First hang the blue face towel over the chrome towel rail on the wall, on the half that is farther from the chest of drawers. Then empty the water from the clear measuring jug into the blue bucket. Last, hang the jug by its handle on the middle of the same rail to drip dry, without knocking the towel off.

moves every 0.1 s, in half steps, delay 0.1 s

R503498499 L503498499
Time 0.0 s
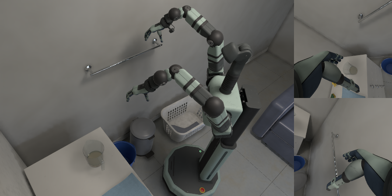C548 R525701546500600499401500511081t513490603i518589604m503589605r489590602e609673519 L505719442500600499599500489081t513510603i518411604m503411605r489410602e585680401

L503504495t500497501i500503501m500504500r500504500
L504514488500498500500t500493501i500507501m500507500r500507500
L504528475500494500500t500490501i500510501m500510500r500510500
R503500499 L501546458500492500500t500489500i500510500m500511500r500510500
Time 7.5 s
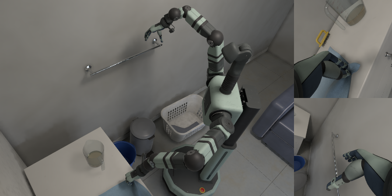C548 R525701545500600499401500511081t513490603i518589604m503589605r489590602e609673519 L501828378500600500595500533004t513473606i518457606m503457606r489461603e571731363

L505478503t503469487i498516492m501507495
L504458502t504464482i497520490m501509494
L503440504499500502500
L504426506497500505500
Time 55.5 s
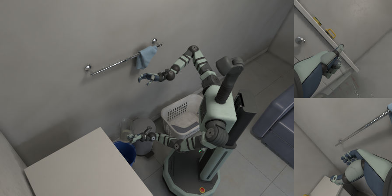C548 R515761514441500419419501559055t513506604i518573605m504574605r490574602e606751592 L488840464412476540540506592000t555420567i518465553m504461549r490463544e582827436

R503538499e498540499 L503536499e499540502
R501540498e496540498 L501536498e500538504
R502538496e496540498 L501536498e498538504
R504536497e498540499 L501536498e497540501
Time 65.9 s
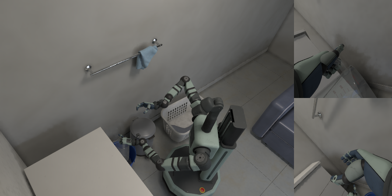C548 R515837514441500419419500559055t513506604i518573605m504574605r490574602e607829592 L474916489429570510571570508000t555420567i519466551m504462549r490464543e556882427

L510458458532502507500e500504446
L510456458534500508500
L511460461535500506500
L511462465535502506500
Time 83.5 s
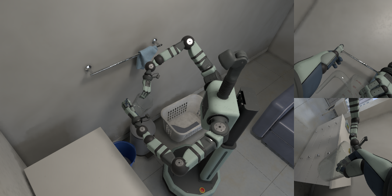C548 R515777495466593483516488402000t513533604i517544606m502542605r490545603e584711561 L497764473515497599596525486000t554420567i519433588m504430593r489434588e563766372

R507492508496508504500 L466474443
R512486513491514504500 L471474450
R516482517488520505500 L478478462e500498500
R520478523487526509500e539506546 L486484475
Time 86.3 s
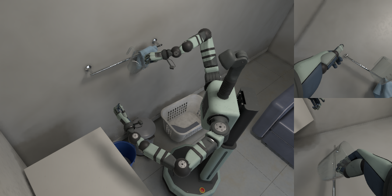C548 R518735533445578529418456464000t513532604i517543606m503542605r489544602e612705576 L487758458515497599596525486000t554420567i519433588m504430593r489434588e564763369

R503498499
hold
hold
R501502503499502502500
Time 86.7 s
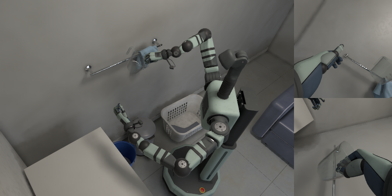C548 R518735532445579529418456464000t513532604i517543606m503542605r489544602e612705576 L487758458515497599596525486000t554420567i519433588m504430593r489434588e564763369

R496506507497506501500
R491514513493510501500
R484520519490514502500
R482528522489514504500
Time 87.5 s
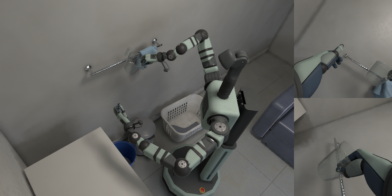C548 R511745539448581528415452480000t512532604i517543606m503542605r489544602e607707577 L487758458515497599596525486000t554420567i519433588m504430593r489434588e564763369

R493540514
R493542514502500501500
R493544514504500502500
R491546513503500504500
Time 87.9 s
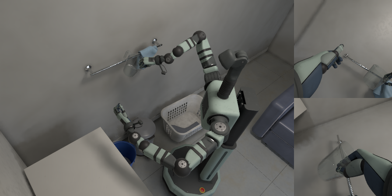C548 R509754542448580529415452480000t512532604i517543606m503542605r489544602e605712579 L487758458515497599596525486000t554420567i519433588m504430593r489434588e565763369

R491546513504500504500
R493544514506500505500t502528486i498479489
R494542513507500508500e487534513
R495538511511500510500e485534513
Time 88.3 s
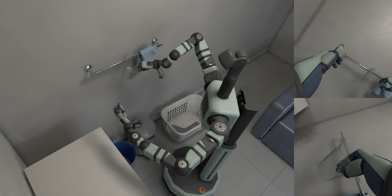C548 R506764546446578532416450478000t513532604i518543606m503542605r489544602e603717582 L487758458515497599596525486000t554420567i519433588m504430593r489434588e565763369

R493534510513498511500
R495526506511498510500
R499520506509500509500
R501512503508500506500
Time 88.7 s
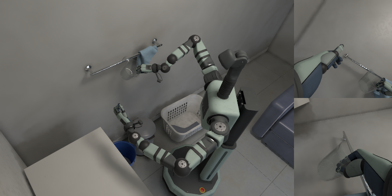C548 R504771548440571537420446474000t513532604i518543606m503542605r489544602e601724585 L487758459515497599596525486000t554420567i519433588m504430593r489434588e565763369

R502508501
hold
R502498501
hold
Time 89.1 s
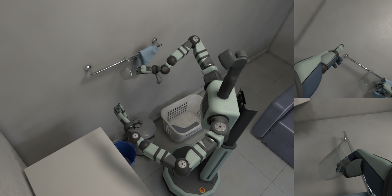C548 R504773548439569539421446472000t513532604i518543606m503542605r489544602e600725585 L487758458515497599596525486000t554420567i519433588m504430593r489434588e565763369

Rt503528486m501495497
Rt502522491i498484492m500496498r501496498
R503498499t500508498i499494498m500499499r500498499
Rt499500500i500501500m499500500r500501500
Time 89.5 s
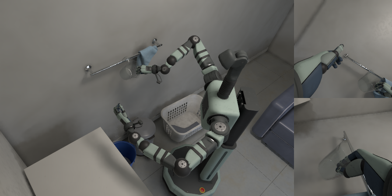C548 R504773548439569539421446473000t513531604i518543606m503542605r489544602e601725585 L487758458515497599596525486000t554420567i519433588m504430593r489434588e565763369

Rt500500499m500501500
Rt500500499i501503501m500501500r500501500
Rt500501499i500502500m500502500r500501500
Rt500499500i500504500m500503500r500503500
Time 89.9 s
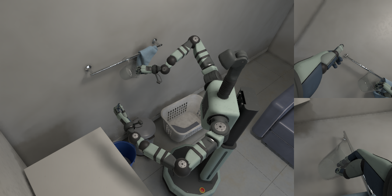C548 R504773548439569539421446473003t513528604i518544606m503543605r489546602e601725585 L487758459515497599596525486000t554420567i519433588m504430593r489434588e564763369

Rt500495500i500510500m500508500r500507500
Rt500491500i500512500m500511500r501507499
Rt500490500i500512500m500511500r501507499
Rt500489500i500510499m500512500r500509500
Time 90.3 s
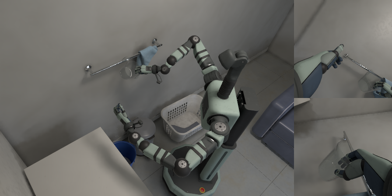C548 R504773548439569539421446473018t512522604i518554606m503552605r489552602e601725585 L487758458515497599596525486000t554420567i519433588m504430593r489434588e564763369

Rt500490500i500510499m500512500r500510501
Rt500491500i500509500m500511500r500511501
Rt500495500r500509500
Rt500499500
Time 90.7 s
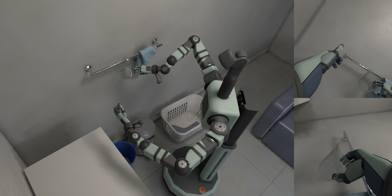C548 R504773548439569539421446473043t512511604i518566605m503566605r490564603e601725585 L487758458515497599596525486000t554420567i519433588m504430593r489434588e564763369

hold
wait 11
R505494498
R509488496
R513478491
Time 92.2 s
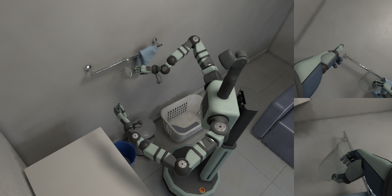C548 R504773548439569539421446473045t512511604i518568606m503568605r489568602e601725585 L487758458515497599596525486000t554420567i519433588m504430593r489434588e564763369

R520468487
R524462483
R525454481496500498500
R525448477492500494500
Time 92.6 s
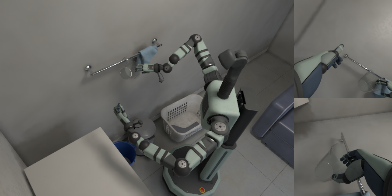C548 R508767546439569539421445472045t512511604i518568606m503568605r489568602e602721584 L487758459515497599596525486000t554420567i519433588m504430593r489434588e564763369

R526440475489502490500
R524434470483502485500
R523430467478500482500
R521430466476500481500e514468480
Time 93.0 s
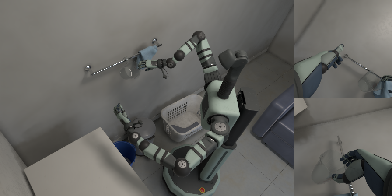C548 R513755540444576533417449477045t512511604i518568606m503568605r489568602e605711579 L487758458515497599596525486000t554420567i519433588m504430593r489434588e564763369

R520436470478500482500e510474480
R517448475481500484500e507478481
R512458479486500488500
R509472487490500493500
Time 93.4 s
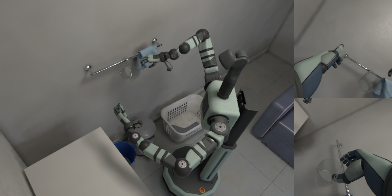C548 R517742533455587520411457485045t512511604i518568606m503568605r489568602e609705575 L487758458515497599596525486000t554420567i519433588m504430593r489434588e564763369

R506482492495500497500
hold
hold
hold
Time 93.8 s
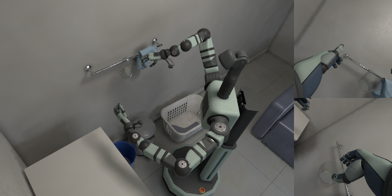C548 R518738531458589515409460487045t512511604i518568606m503568605r489568602e609703574 L487758458515497599596525486000t554420567i519433588m504430593r489434588e564763369

hold
hold
hold
hold
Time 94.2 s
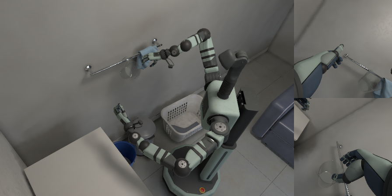C548 R518738531458589516409460487045t512511604i518568606m503568605r489568602e609703574 L487758458515497599596525486000t554420567i519433588m504430593r489434588e564763369

hold
hold
hold
hold
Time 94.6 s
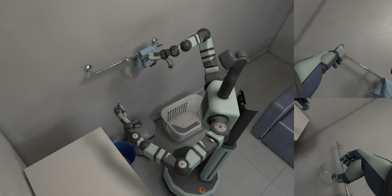C548 R518738531458589516409460487045t512511604i518568606m503568605r489568602e609703574 L487758458515497599596525486000t554420567i519433588m504430593r489434588e564763369

done
